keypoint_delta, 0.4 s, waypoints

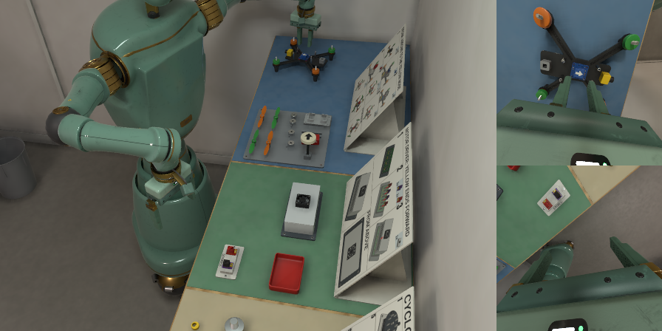R -224 939 857, 0 100 0, -60 0 -80, 110. L 179 1048 1830, 0 100 0, -88 0 47, 31. Base. Camera 2006, -3 68 73, 100 4 0

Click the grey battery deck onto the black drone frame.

R500500500 L501486429487501504515501498 B500500500
